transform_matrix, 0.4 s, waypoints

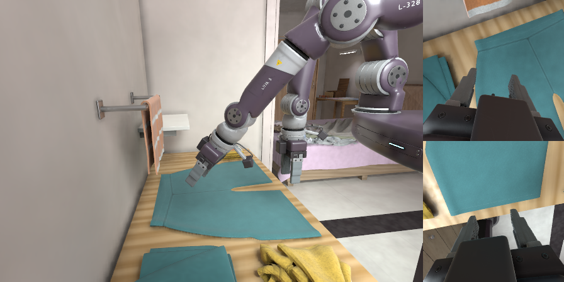R 326 -112 910, -1 -1 -100, 21 -98 1, 60. L 608 -11 944, 55 -19 -81, -33 -94 0, 60. Base. Camera 494 582 1212, 11 -96 -26, -99 -11 -3
right matrix: 0.978 0.207 -0.007 0.326 0.207 -0.978 -0.013 -0.112 -0.009 0.011 -1.000 0.910; gripper: 0.060
left matrix: 0.769 -0.330 0.548 0.608 -0.269 -0.944 -0.191 -0.011 0.580 0.000 -0.815 0.944; gripper: 0.060
base: 0.000 0.000 0.000

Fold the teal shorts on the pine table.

right matrix: 0.966 0.260 -0.004 0.301 0.260 -0.966 -0.002 -0.017 -0.004 0.001 -1.000 0.825
left matrix: 0.823 -0.323 0.468 0.662 -0.280 -0.947 -0.160 -0.021 0.495 0.000 -0.869 0.822
